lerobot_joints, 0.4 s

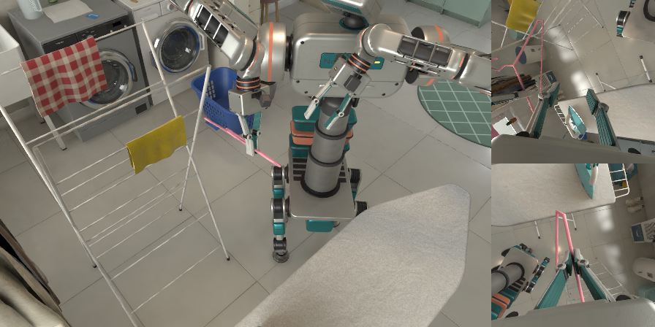R joints -16 135 31 114 -77 74 -22, 507 -321 1248, 31 8 -95, 67 -73 16, 6. L joints 112 11 -76 115 -113 88 -92, 373 -123 1258, 25 -48 -84, 2 87 -49, 64. Torso joints 370. Camera 1284 -295 2013, -68 -4 -73, -5 100 0
{"right_j1.pos": -16.2, "right_j2.pos": 134.9, "right_j3.pos": 31.0, "right_j4.pos": 114.2, "right_j5.pos": -77.0, "right_j6.pos": 74.0, "right_j7.pos": -22.3, "right_grip.pos": 4, "left_j1.pos": 111.6, "left_j2.pos": 10.8, "left_j3.pos": -75.9, "left_j4.pos": 115.0, "left_j5.pos": -112.7, "left_j6.pos": 88.0, "left_j7.pos": -92.3, "left_grip.pos": 44, "t1.pos": 370.4}

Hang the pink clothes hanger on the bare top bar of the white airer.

{"right_j1.pos": -12.3, "right_j2.pos": 134.7, "right_j3.pos": 21.6, "right_j4.pos": 113.5, "right_j5.pos": -93.2, "right_j6.pos": 81.3, "right_j7.pos": -34.3, "right_grip.pos": 0, "left_j1.pos": 112.0, "left_j2.pos": 15.5, "left_j3.pos": -73.7, "left_j4.pos": 118.1, "left_j5.pos": -110.4, "left_j6.pos": 90.5, "left_j7.pos": -94.8, "left_grip.pos": 45, "t1.pos": 369.8}
